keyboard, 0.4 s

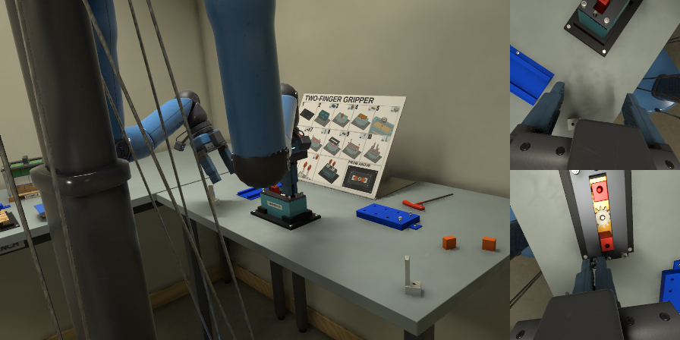R 51 344 1025, 0 100 0, 80 0 60, 7. L -120 329 1174, 38 90 -22, -49 0 -87, 80. Base. Camera 1238, -3 27 96, 99 10 0

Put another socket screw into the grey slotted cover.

R> f3 x7
